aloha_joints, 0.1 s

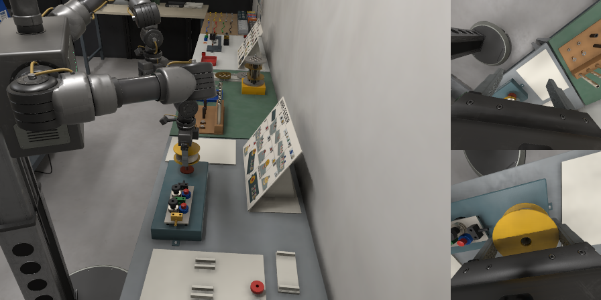R joints 89 -8 -114 85 -66 1 24, 463 34 971, 0 0 -100, 34 94 0, 99. L joints 123 43 -126 134 -65 9 -75, 400 294 1137, 0 0 -100, 95 32 0, 90. Torso joints 882. Camera 211 -1031 1705, 30 78 -54, 94 -33 4
[2.153, 0.749, -2.200, 2.343, -1.136, 0.159, -1.315, 0.82, 1.557, -0.136, -1.984, 1.491, -1.159, 0.017, 0.414, 0.90, 0.882]

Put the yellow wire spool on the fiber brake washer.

[2.153, 0.749, -2.200, 2.347, -1.135, 0.158, -1.312, 0.82, 1.546, -0.138, -1.991, 1.482, -1.152, 0.009, 0.408, 0.84, 0.883]
